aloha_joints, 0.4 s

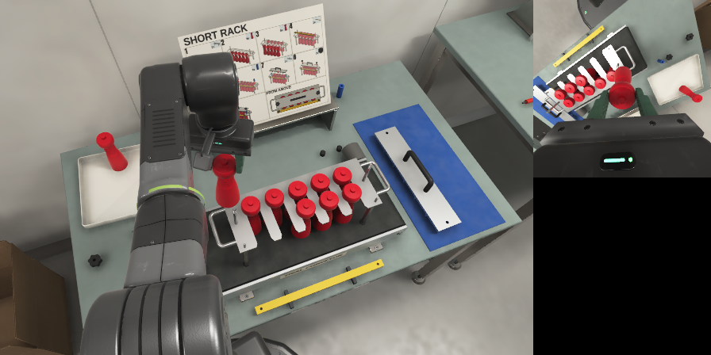R joints 20 13 82 0 84 16, 416 -201 449, 1 0 -100, 60 80 1, 48. Torso joints 467. Base. Camera 40 -63 1082, 42 -26 -87, -51 -86 1
[0.356, 0.228, 1.439, 0.006, 1.470, 0.285, 0.43, 0.467, 0.000, 0.000, 0.000]

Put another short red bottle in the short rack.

[0.552, 0.116, 1.560, -0.006, 1.468, 0.232, 0.35, 0.467, 0.000, 0.000, 0.000]
